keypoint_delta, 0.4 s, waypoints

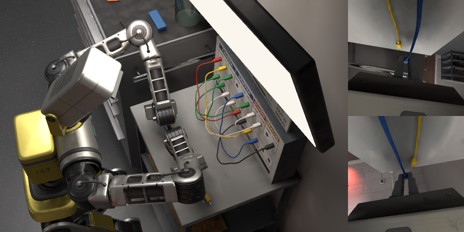R 68 1553 747, 36 67 -65, 87 0 48, 12. L -81 1546 1110, -18 67 72, -97 0 -24, 12. Base. Camera 1603, -1 83 56, 100 1 0

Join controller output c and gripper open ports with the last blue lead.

R483468491574501550542501552 L488442478585499514563500491
